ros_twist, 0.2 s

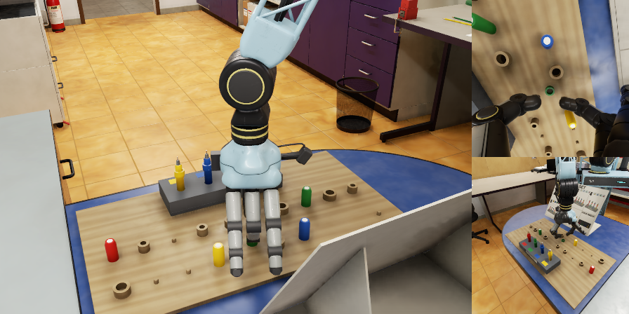R 571 -205 50, 0 1 -100, -52 85 1, 30, tips 0 -28 158, 30 124 157, 0 25 160, -30 122 160. Camera 254 378 566, 44 -75 -49, -87 -49 -3

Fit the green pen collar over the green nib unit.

twist: {linear: {x: -0.002, y: 0.002, z: -0.006}, angular: {x: 0.00, y: 0.00, z: 0.00}}
gripper: {position: 0.030}
thumb: {thumb_x: 0.000, thumb_y: 0.000, thumb_z: 0.000}
index: {index_x: 0.000, index_y: 0.000, index_z: 0.000}
middle: {middle_x: 0.000, middle_y: 0.000, middle_z: 0.000}
ring: {ring_x: 0.000, ring_y: 0.000, ring_z: 0.000}
